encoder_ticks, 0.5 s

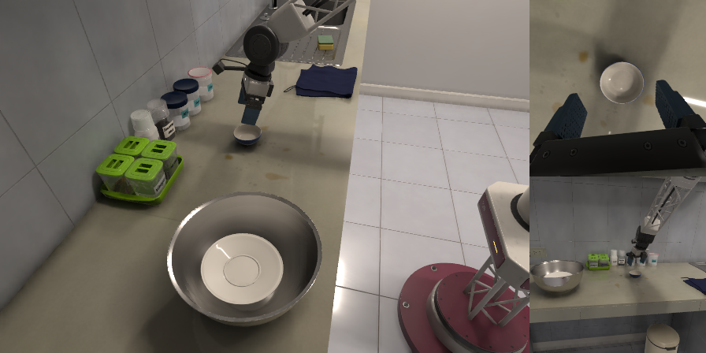R joints -1 9 31 88 12 36 150, 904 42 107, 29 12 -95, 39 -92 0, 94. Camera 639 800 592, 21 -71 -68, -97 -26 -2
2033,2151,2404,3047,2181,2453,3750,94

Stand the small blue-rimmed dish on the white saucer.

2033,2157,2408,3045,2181,2444,3753,94
